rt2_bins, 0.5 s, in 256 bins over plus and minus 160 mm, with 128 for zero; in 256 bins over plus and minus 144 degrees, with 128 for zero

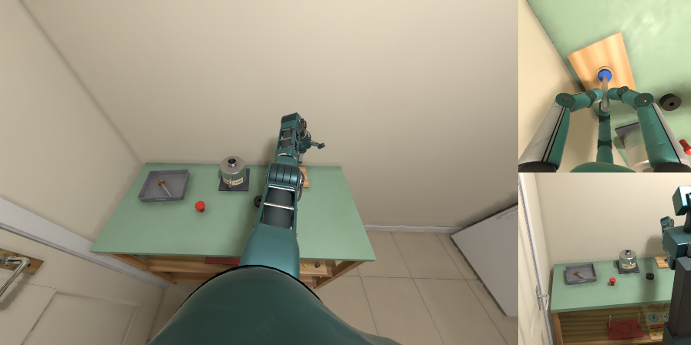R 680 -234 127, 0 0 -100, -52 85 0, 10, tips 0 -12 152, 12 7 152, -12 7 152. Base. Camera 108 -7 714, 66 -6 -75, -9 -100 0

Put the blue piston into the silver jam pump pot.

0 128 128 133 128 128 128 214 128 148 114 104 114 107 152 114 106 128 128 128
